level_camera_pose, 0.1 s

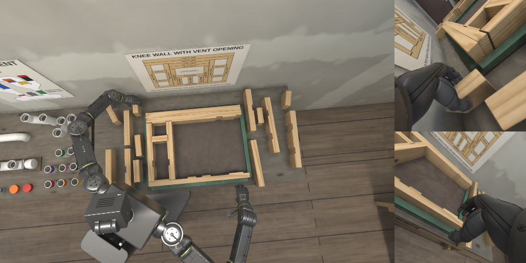R 213 1212 -97, 0 100 -1, 3 1 100, 49, tips 13 9 104, 18 70 105, 4 70 106, -10 70 103, -23 71 92. L -429 1386 466, 0 100 -1, -100 0 -8, 49, tips 13 -9 104, 18 -70 105, 3 -70 105, -11 -70 102, -23 -71 92. Base. Camera 1460, 0 98 20, 100 0 0
R553803226500600499503501600049t500500500i500500500m500500500r500500500l500500500 L393847366500600499400500492049t500500500i500500500m500500500r500500500l500500500 B500500500

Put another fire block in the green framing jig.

Rt500500501r500501500 L393849367500600500400500492049i500501500
